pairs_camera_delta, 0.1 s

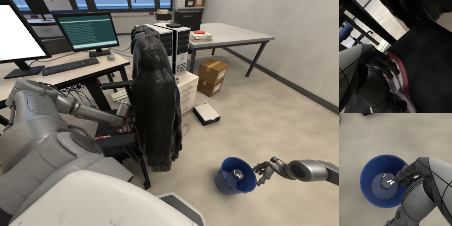R 489 352 633, -46 76 46, 53 -18 83, 91, tips 10 -3 134, 25 105 136, 7 105 136, -11 105 132. L -291 49 878, -9 69 72, 25 72 -65, 53, tips 13 -16 134, 25 -86 135, 6 -86 135, -11 -86 131. Camera 1177, 0 -70 -72

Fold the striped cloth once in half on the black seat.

R: position x=+0 y=+0 z=+0 grip=+1 thumb thumb_x=+0 thumb_y=+0 thumb_z=+0 index index_x=+0 index_y=+0 index_z=+0 middle middle_x=+0 middle_y=+0 middle_z=+0 ring ring_x=+0 ring_y=+0 ring_z=+0 | L: position x=+0 y=+7 z=+9 rotation rx=+0.4 ry=+0.1 rz=+1.0 grip=+1 thumb thumb_x=+0 thumb_y=+0 thumb_z=+0 index index_x=+0 index_y=+0 index_z=+0 ring ring_x=+0 ring_y=+0 ring_z=+0
